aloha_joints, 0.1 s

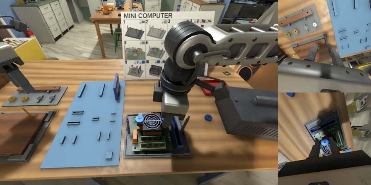R joints 97 39 -88 130 -82 92 -164, 306 -105 81, 0 0 -100, -97 25 0, 30. L joints 120 63 -107 106 -74 96 8, 409 300 147, 0 0 -100, -57 -82 0, 44. Torso joints 380. Base. Head -6 45. Camera 121 -8 371, 71 -7 -70, -10 -100 0
[2.097, 1.092, -1.867, 1.853, -1.294, 1.680, 0.134, 0.40, 1.691, 0.677, -1.532, 2.267, -1.425, 1.601, -2.864, 0.28, 0.380, 0.000, 0.000, 0.000, -0.098, 0.778]

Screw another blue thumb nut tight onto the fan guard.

[2.097, 1.091, -1.867, 1.853, -1.294, 1.680, 0.134, 0.40, 1.690, 0.677, -1.532, 2.267, -1.425, 1.601, -2.867, 0.04, 0.380, 0.000, 0.000, 0.000, -0.098, 0.778]
